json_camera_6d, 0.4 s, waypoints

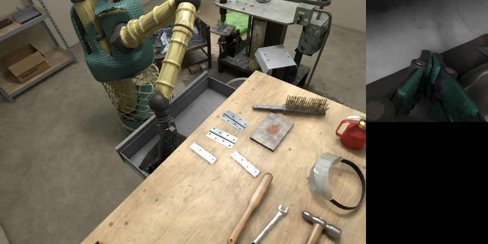R -44 125 1049, 24 89 39, -96 28 -4, 2. Camera 1673, -13 -62 -77
{"arm": {"position": [-0.044, 0.125, 1.049], "rotation": [0.148, 0.362, -0.920, -0.959, 0.282, -0.044], "gripper": 0.002}}

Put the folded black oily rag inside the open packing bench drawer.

{"arm": {"position": [-0.031, 0.070, 1.028], "rotation": [0.354, 0.255, -0.900, -0.867, 0.450, -0.214], "gripper": 0.000}}
